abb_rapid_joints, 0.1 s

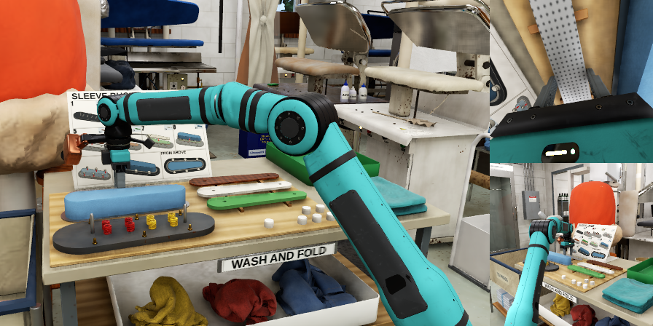R joints -5 35 64 0 80 -55, 991 80 26, 0 0 -100, -86 51 0, 56. Base. Camera -37 863 490, 58 -76 -29, -79 -61 4
MoveAbsJ [-4.9,35.3,64.0,0.1,80.3,-54.6], vmax, fine, tool0;
g_MoveTo 56.4;
Set_base [0.0,0.0,0.0];

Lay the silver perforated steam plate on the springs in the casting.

MoveAbsJ [-4.9,35.1,63.4,0.1,81.1,-54.6], vmax, fine, tool0;
g_MoveTo 48.4;
